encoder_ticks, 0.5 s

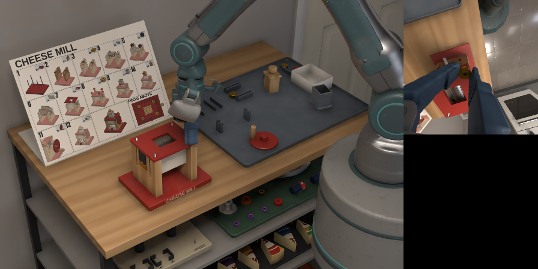R joints -40 28 114 9 40 -27, 384 326 154, -9 5 -99, -86 50 10, 24. Torso joints 269. Base. Camera -759 1073 1165, 67 -46 -59, -56 -83 1
1595,2367,3347,2146,2504,1743,24,269,0,0,2048

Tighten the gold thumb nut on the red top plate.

1596,2364,3354,2156,2485,1921,0,269,0,0,2048
